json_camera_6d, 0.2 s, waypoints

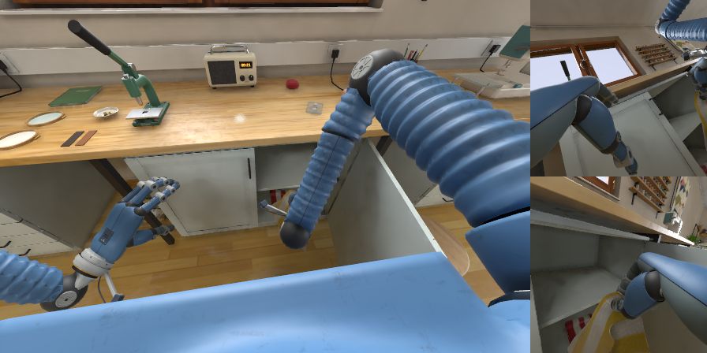R 144 84 788, -6 16 99, 69 -71 16, 0, tips 30 63 197, 31 89 199, 11 72 101, -18 69 90. L -347 116 647, 39 -21 89, -22 92 32, 154, tips 27 17 196, 37 -167 198, 7 -168 200, -22 -169 194. Head -8 46. Camera 1193, 0 -69 -72
{"right": {"position": [0.144, 0.084, 0.788], "rotation": [-0.721, -0.690, 0.066, 0.690, -0.707, 0.156], "gripper": 0.000, "thumb": [0.030, 0.063, 0.197], "index": [0.031, 0.089, 0.199], "middle": [0.011, 0.072, 0.101], "ring": [-0.018, 0.069, 0.090]}, "left": {"position": [-0.347, 0.116, 0.647], "rotation": [0.891, 0.326, -0.316, -0.224, 0.921, 0.319], "gripper": 0.154, "thumb": [0.027, 0.017, 0.196], "index": [0.037, -0.167, 0.198], "middle": [0.007, -0.168, 0.200], "ring": [-0.022, -0.169, 0.194]}, "head": [-0.139, 0.804]}

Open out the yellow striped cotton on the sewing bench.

{"right": {"position": [0.145, 0.085, 0.786], "rotation": [-0.722, -0.688, 0.071, 0.690, -0.707, 0.154], "gripper": 0.000, "thumb": [0.030, 0.089, 0.186], "index": [0.035, 0.063, 0.188], "middle": [0.011, 0.072, 0.101], "ring": [-0.018, 0.069, 0.090]}, "left": {"position": [-0.347, 0.115, 0.647], "rotation": [0.891, 0.326, -0.316, -0.224, 0.921, 0.319], "gripper": 0.154, "thumb": [0.027, 0.017, 0.196], "index": [0.037, -0.167, 0.198], "middle": [0.007, -0.168, 0.200], "ring": [-0.022, -0.169, 0.194]}, "head": [-0.140, 0.804]}
